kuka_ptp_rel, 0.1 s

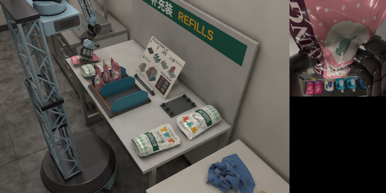R joints -52 94 -10 76 49 44 104, 359 432 35, -51 -3 -86, -14 -98 11, 53, tips 0 -42 175, 30 35 178, 0 35 178, -30 32 178. Torso joints 992. Camera -361 -1431 1301, 44 61 -66, 81 -59 0

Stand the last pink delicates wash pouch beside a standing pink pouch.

GRIP(42.1)
SET_thumb({thumb_x 0.0, thumb_y -2.2, thumb_z 0.4})
SET_middle({middle_x 0.0, middle_y 2.2, middle_z -0.2})
